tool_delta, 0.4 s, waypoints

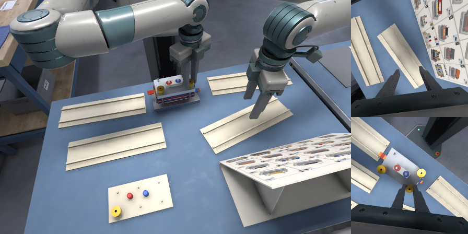R 27 486 491, 0 100 0, 77 0 64, 25. L 215 474 363, 0 100 0, 2 0 -100, 68. Base. Camera 603, -4 82 57, 100 5 0

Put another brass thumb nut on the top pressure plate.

R501501498500500619475 L500500500 B500500500
